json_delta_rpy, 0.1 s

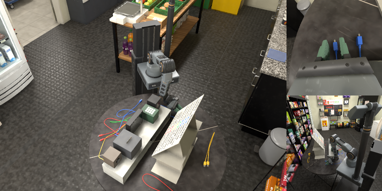R 432 89 40, 64 58 -50, 67 -74 0, 30. Base. Camera 1545 -642 1535, -66 24 -72, 33 94 1

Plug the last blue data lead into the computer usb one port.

{"arm": {"position": {"x": -0.9, "y": 0.0, "z": -2.7}, "grip": 0.26}}
